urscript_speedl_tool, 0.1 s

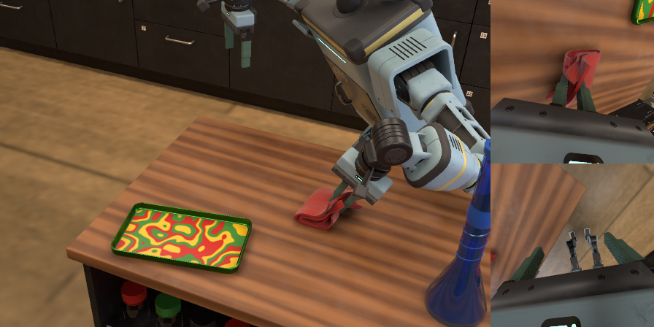R -13 686 1473, 0 100 0, -35 0 94, 110. L 210 836 1052, -37 90 24, -74 -44 52, 17. Camera 891, 1 57 82, 100 -1 0

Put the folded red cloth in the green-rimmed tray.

speedl(in_tool([0.000, 0.000, 0.000, 0.00, 0.00, 0.00]), a=5) # right
rq_move(0) # right
speedl(in_tool([0.002, 0.006, -0.012, 0.00, 0.00, 0.00]), a=5) # left
rq_move(234) # left
